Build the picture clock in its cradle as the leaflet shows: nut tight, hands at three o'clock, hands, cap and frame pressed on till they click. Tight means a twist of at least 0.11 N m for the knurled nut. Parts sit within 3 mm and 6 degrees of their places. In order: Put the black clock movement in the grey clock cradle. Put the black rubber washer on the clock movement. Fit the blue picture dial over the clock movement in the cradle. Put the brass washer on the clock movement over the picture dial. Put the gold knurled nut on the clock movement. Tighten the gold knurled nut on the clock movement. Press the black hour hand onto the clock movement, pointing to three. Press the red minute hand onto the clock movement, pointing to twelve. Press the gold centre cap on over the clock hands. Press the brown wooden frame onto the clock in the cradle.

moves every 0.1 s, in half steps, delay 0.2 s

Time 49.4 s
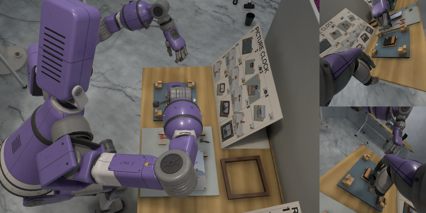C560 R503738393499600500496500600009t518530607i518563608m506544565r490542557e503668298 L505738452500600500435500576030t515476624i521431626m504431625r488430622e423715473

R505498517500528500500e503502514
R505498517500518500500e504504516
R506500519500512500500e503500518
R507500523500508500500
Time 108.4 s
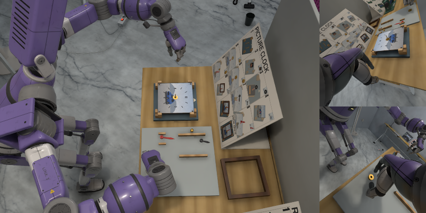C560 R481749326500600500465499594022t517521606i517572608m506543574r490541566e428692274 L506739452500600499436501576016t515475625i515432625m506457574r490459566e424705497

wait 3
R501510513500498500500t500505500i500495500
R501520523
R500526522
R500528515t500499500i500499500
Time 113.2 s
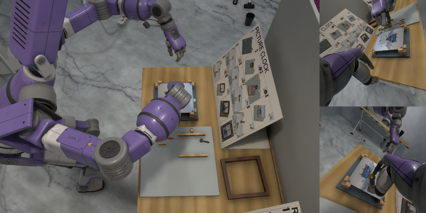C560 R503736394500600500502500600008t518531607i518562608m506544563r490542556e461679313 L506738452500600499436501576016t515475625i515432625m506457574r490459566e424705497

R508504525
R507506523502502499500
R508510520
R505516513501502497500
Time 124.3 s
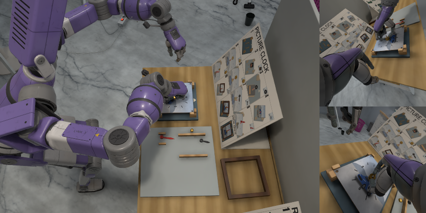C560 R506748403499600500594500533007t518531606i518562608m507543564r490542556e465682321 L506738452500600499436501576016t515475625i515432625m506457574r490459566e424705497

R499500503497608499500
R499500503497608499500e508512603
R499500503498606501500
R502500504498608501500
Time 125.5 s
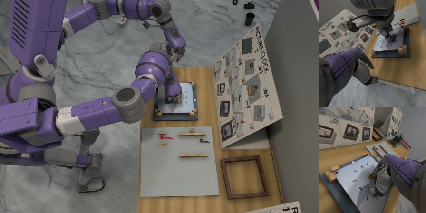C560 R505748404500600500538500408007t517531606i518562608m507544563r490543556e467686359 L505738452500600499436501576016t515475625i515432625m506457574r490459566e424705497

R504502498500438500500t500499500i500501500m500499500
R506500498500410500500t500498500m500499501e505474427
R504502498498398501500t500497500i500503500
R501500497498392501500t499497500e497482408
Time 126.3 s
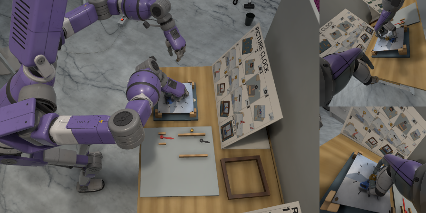C560 R506748404500600500600500495013t517527606i517566608m507544564r490543556e468681335 L506738452500600499436501576016t515475625i515432625m506457574r490459566e424705497

R502500499503406501500m500499507r500499505e484502444
R502500499501414502500m500500506r500499506
R504498500502422499500m500500504r500499505e494508481 Le502500499
R505498502502426499500m500501503
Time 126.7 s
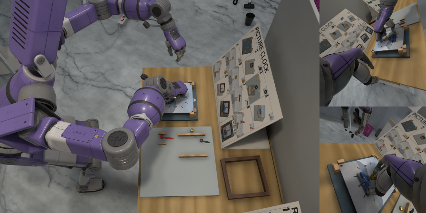C560 R506749404499600499577501563013t517527606i518567608m507543570r490541561e465681320 L506738452500600499436501576016t515475625i515432625m506457574r490459566e424705497

R505498502502428499500r500500502e504550494
R503500501501426502500e508578503
R502502499500418500500
R501504502500406500500
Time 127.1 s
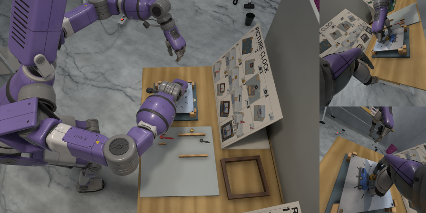C560 R507748404500600500533500595013t517527606i518567608m507544574r490540566e464687317 L506738452500600499436501576016t515475625i515432625m506457574r490459566e424704497

R500500504500396500500
R498502505500396500500
R500500504500398500500
R499500503497406499500
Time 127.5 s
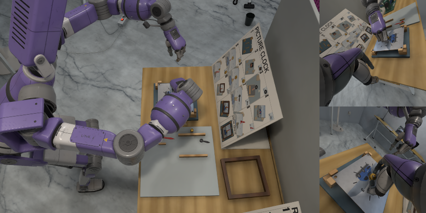C560 R507748404500600500463500593013t517527606i518567608m507544574r490540566e468699327 L506738452500600500436501576016t515475625i515432625m506457574r490459566e424705497

R498498501497440499500
R498498501497476499500
hold
hold
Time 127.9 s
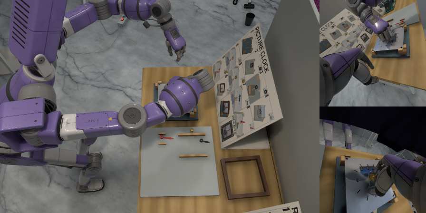C560 R506748405499600501420499560013t517527606i518567608m507544574r490540566e469700351 L506739453500600499436501576016t515475625i515432625m506457574r490459566e424705497

hold
hold
R502500499500512500500t500505500i500494500
R502500499500532500500e505498448
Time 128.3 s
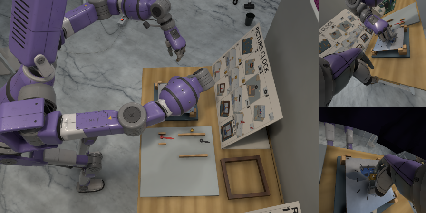C560 R506748405500600500420500560013t517527606i518567608m507544574r490540566e469699352 L506738452500600499436501576016t515475625i515432625m506457574r490459566e424705497

R501500497500564500500i501494500
R501500497500590500500t501500499i501498498
R500500496500604500500t501504497i501494496m500500498r500500498e484492377
R500500496502606499500t502509495i502490494m500500497r500500497
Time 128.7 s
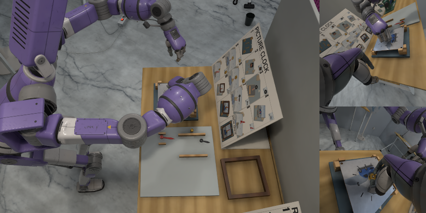C560 R507748405500600499444501583008t517530607i518562609m507544574r490540566e469699342 L506739452500600499436501576016t515475625i515432625m506457574r490459566e424705497

R501498497504598498500t502510496m500500497e481464421
R499498498504588500500t501511496i502488495m500500497r500500497e482448445
R499498498503580501500i502488494m500500497r500500497
R499498498502576499500m500500497
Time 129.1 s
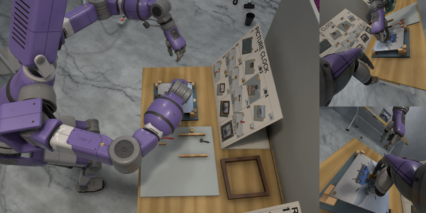C560 R507749404500600499515501599007t518531606i519562608m507544571r490540563e466695320 L506738452500600499436501576016t515475625i515432625m506457574r490459566e424705497

R497500499502574499500m500500497r500500497e496452502
R497500499501578502500
R497500499501584502500m500500497r500501497e506474530
R497500499500590500500
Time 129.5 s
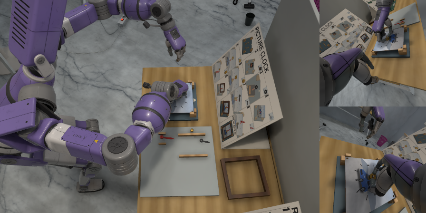C560 R506748404500600500565500576007t517531606i519562608m507544567r490540560e464684317 L506738452500600499436501576016t515475625i515432625m506457574r490459566e424705497

R498500501499598498500t502510496i501489494m500500497r500501498e515488563
R498500501500604500500r500501499
R498500501500606500500m500501498r500501499e515496589
R499500503498606501500r500501499
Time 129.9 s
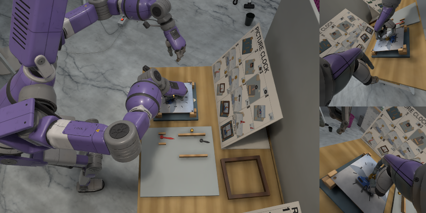C560 R506748403500600501599500517007t517531606i518562609m507544564r490541557e466680325 L506738452500600499436501576016t515475625i515432625m506457574r490459566e424705497

R499500503498608501500e507510601
R499500503498606501500
R499502503498608501500
R499502503498600501500e494530585
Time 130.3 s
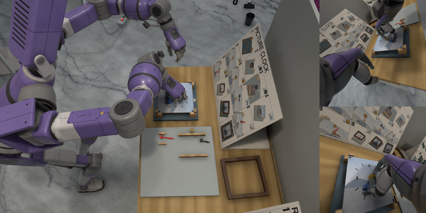C560 R506748403500600501582500442007t517531607i518562608m507545563r490543556e468681344 L505738452500600500436501576016t515475625i515432625m506457574r490459566e424705497

R499502503499560503500t502509496i502490495r500501500
R500502500499522503500
R500502500
hold
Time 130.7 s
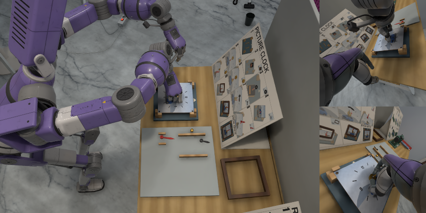C560 R505748404501600501538500408007t517531607i518562608m507545563r490543556e467686359 L506738452500600499436501576016t515475625i515432625m506457574r490459566e424704497

R500502500499496503500t502506497i501493496
R500502500499484503500t500502499i500498499
R502504499501466502500t500499500i500501500
R502504499501436502500t499498500i500501500 L500500500
R501502497498408501500t500497501i500502500e505474429
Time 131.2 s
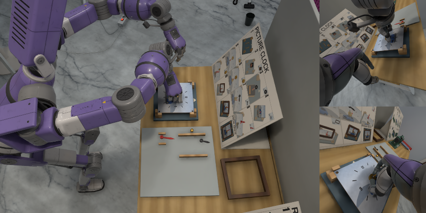C560 R505748404501600500543500409007t517531607i518562609m507545563r490543556e467685359 L506738452500600499436501576016t515475625i515432625m506457574r490459566e424705497

R501502497498396501500t500497501i500502500
R501500497501396502500t500497501i500503500e496482406
R502500499501394502500t500497500
R500500500501392502500t500500499i500502499m500499504r500498504e487494404
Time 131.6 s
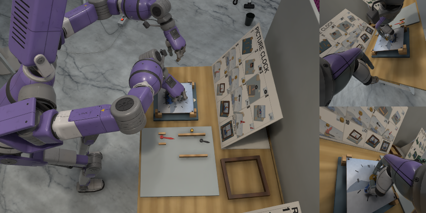C560 R506749404501600500586499450012t517528607i518564609m507545563r490543556e468681345 L506738452500600499436501576016t515475625i515432625m506457574r490459566e424704497

R500498500501394502500m500499506r500497506
R503498501501398502500m500500506r500497507
R503500501500406500500m500500506r500499505e486510445 Le500502500
R503500501503418501500t501501500m500500505r500500504e490496470 Le498502501
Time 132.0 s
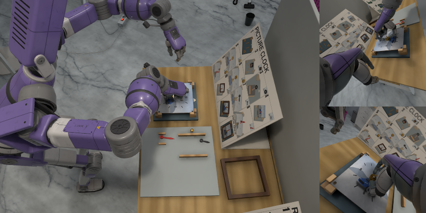C560 R506748404500600500597500526014t517527607i518567608m507544566r490541559e466680326 L506738452500600499436501576016t515475625i515432625m506457574r490459566e424705497

R503498501503424501500i500499500m500499504
R504498500503428501500r500500502
R503500501503430501500e505556491
R503500503502424499500e511580506
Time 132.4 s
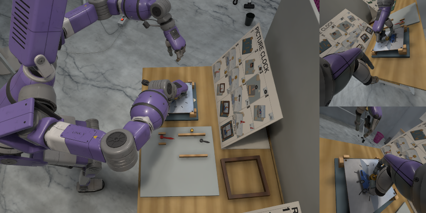C560 R506748404500600499562500579013t517527607i518567608m507544573r490540565e464681318 L505738452500600499436501576016t515475625i515432625m506457574r490459566e424705497

R501502502500414500500
R501502502500408500500
R499500503500400500500
R499500503500396500500
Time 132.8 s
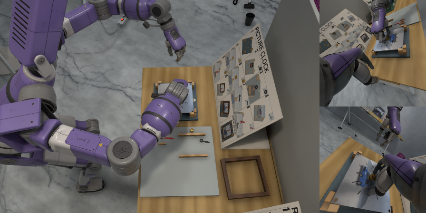C560 R507748404500600500509500600012t518528607i518566608m507543574r490540566e466695319 L506738452500600500436501576016t515475625i515432625m506457574r490459566e424705497

R499502503500396500500
R499502503497404499500
R497500503497440499500
R498498501497476499500
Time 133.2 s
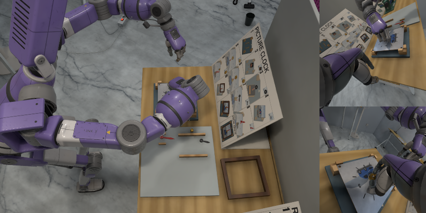C560 R507748404500600501439499579012t518528607i518566608m507543574r490540566e469700340 L506738452500600500436500576016t515475625i515432625m506457574r490459566e424705497

hold
hold
R501500502
hold
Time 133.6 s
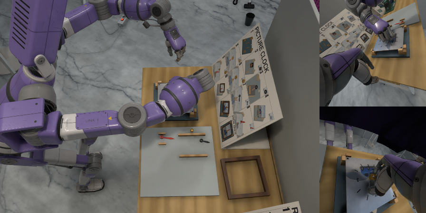C560 R506748405499600501420499560012t518528607i518566608m507543574r490540566e469700352 L506738452500600499436501576016t515475625i515432625m506457574r490459566e424705497

R500500500499508498500t500504500i500495500
R500500500500520500500e503494464
R501500497500546500500t500504500i500495500
R503500497500578500500t500501499i500498499
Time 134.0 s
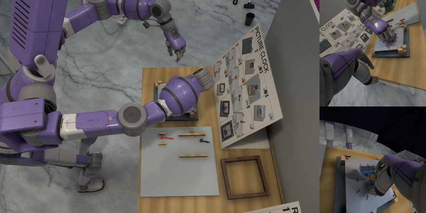C560 R506748405500600500421500562011t518528607i518565608m507543574r490540566e469700351 L506738452500600499436501576016t515475625i515432625m506457574r490459566e424705497

R503500497500598500500t501505497i501495497m500500498r500500498
R500500496502606499500t502509495i502491495m500500497r500500497e480486383
R501498497502600499500t502510495i502490494m500500497
R499498498504592500500t501511496i502488495m500500497r500500497e483454438
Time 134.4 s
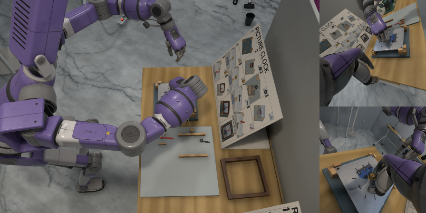C560 R507749404500600499462501592007t517531606i518562608m507543573r490540566e469699332 L506738452500600499436501576016t515475625i515432625m506457574r490459566e424705497

R499498498504586500500t501511495m500500497r500500497
R498498496502578499500m500500497
R497500499500576500500m500500497r500500497e495444498
R497500499500574500500m500500497
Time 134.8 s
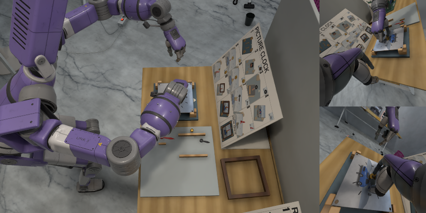C560 R507748404500600500530500596007t517531606i518562608m507543569r490540562e465690317 L505739452500600499436501576016t515475625i515432625m506457574r490459566e424705497

R498500501500578500500e502468521
R498500501500586500500i502489494m500500497r500501498
R498500501500592500500e512486551
R498500501499600498500t502510495m500501498r500501498
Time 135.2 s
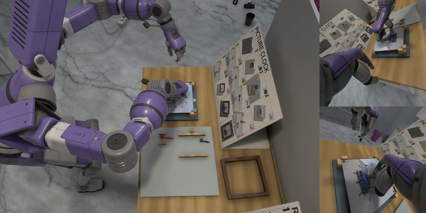C560 R506748403499600500577501564006t517531606i518562608m507543566r490540559e464681319 L506738452500600499436501576016t515475625i515432625m506457574r490459566e424705497

R498500501499606498500r500501498e516494586
R499500503500608500500m500501499
R499500503498608501500t502509496i502490494r500501499e509504600
R499500503498610501500
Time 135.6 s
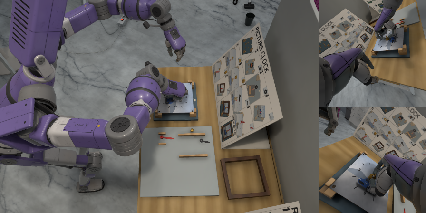C560 R506748403500600501600500498007t517531606i518562608m507544563r490542557e467679332 L505738452500600499436501576016t515475625i515432625m506457574r490459566e424705497

R499500503498608501500
R499502503498606501500e496532590
R499502503498578501500
R501500502498538501500
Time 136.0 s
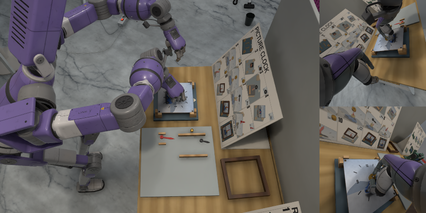C560 R505748404500600501568501427007t517531606i518562608m507545563r490543556e468682351 L505738452500600500436501576016t515475625i515432625m506457574r490459566e424704497

R501500502
hold
hold
R501502502499492503500t501505498i501495497
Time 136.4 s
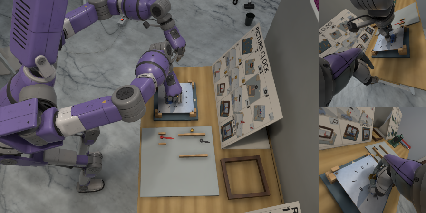C560 R505748404501600501538500407007t517531606i518562608m507545563r490543556e467685360 L505738452500600499436501576016t515475625i515432625m506457574r490459566e424705497

R502502499499478503500t500499500i500500501
R502502499501450502500i500501500e504482462
R504502498500418500500t500498500i500502500
R502502499500400500500t500497500i500502499e502472421
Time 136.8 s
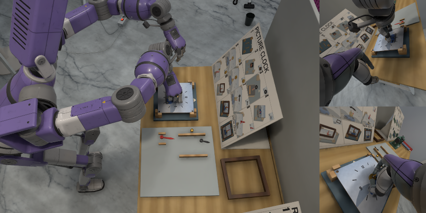C560 R505748404501600500544500410007t517531606i518562608m507545563r490543556e467685358 L505738452500600499436501576016t515475625i515432625m506457574r490459566e424705497

R501502497499394503500t500497501i500503500
R501500497499394503500t499497500
R502500499500396500500t500499500m500499503r500499503e491496409
R503498501502392499500t500501499m500499507r500498506
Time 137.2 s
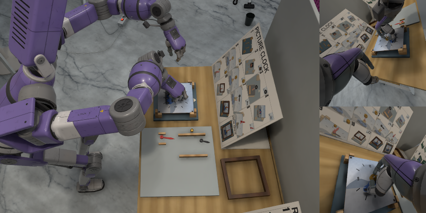C560 R506749404500600500591500459012t517528607i518565608m507545563r490543556e468680343 L506738452500600499436501576016t515475625i515432625m506457574r490459566e424705497

R500500500501392502500m500499509r500497507e483504416
R502498499501400502500r500499506
R503498501503412501500i500500499m499500505r500500504e488500460
R504500500503420501500r500500503
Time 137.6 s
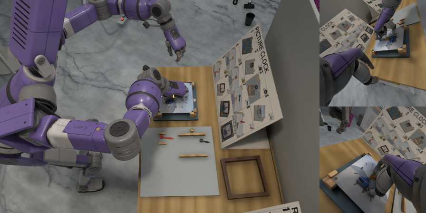C560 R506749404500600499594501535013t517527606i518566608m507543569r490540561e465680324 L505738452500600499436501576016t515475625i515432625m506457574r490459566e424705497

R505498502502426499500r500500502
R503498503502428499500
R503500503502428499500e507566495
R503500501500422500500e511594511
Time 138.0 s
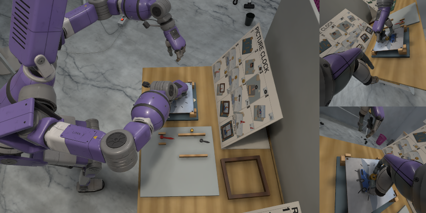C560 R506749404500600499557501582012t517528606i518566607m506543574r490540565e464681318 L505738452500600499436501576016t515475625i515432625m506457574r490459566e424705497

R502502499500412500500e516588539
R500502500501402502500
R500500504500396500500
R498500505500396500500
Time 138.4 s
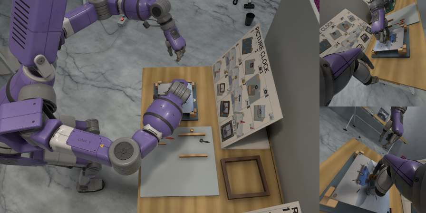C560 R507749404500600500501500600012t517528606i518566607m506543574r490540566e466698321 L506739452500600500436501576016t515475625i515432625m506457574r490459566e424705497

R497502503497398499500e513488637
R497500503497422499500
R499496503497460499500
hold
